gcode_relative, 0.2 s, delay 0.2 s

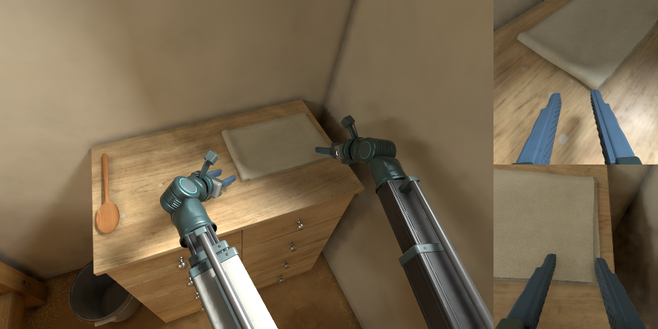R 734 286 928, 50 50 -71, 70 -71 -1, 48. L 481 520 944, 77 -2 -64, -2 -100 0, 36. Camera 68 258 1624, 56 26 -79, 44 -90 1

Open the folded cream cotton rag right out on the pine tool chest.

T1 G91 G1 X-3.2 Y-0.1 Z-7.1 A-1.8 B1.8 C0.0 S48.1
